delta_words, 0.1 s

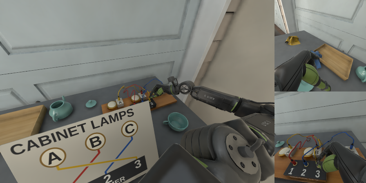R 92 436 470, -68 72 -15, -21 0 98, 0, tips 17 41 123, 17 52 123, 6 44 67, -10 40 59, -21 40 53. L -600 296 10, 14 72 68, 98 -1 -19, 64, tips 15 7 124, 15 -100 125, 6 -43 74, -10 -40 66, -21 -39 59. Base. Head -40 40. Camera 522, 0 64 77, 100 0 0

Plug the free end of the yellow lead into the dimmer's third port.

R right 1 down 15 near 2 tipaway 0t498503499i500499500m500500499r499502499l500501500 L away 1 tipaway 0 close 1t499500500i500499500m500500500r500500500l500500500 B500500500
